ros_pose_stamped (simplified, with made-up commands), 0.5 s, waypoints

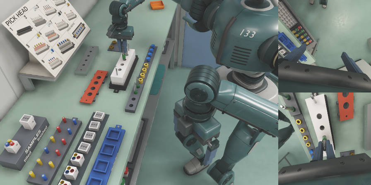R 335 -431 122, 0 0 -100, 71 -70 0, 11. L 466 229 265, 0 0 -100, 0 100 0, 110. Base. Camera 745 491 822, -33 -63 -70, -86 51 -6
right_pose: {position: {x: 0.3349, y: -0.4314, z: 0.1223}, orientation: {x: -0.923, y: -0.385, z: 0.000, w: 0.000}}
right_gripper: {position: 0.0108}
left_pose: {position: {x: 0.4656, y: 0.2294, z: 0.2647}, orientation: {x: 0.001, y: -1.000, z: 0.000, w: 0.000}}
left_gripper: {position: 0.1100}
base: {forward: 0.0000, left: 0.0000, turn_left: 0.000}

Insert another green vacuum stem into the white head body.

right_pose: {position: {x: 0.3345, y: -0.4325, z: 0.1135}, orientation: {x: -0.923, y: -0.385, z: -0.001, w: 0.000}}
right_gripper: {position: 0.0000}
left_pose: {position: {x: 0.4655, y: 0.2294, z: 0.2646}, orientation: {x: 0.001, y: -1.000, z: 0.000, w: 0.000}}
base: {forward: -0.0001, left: -0.0001, turn_left: 0.000}
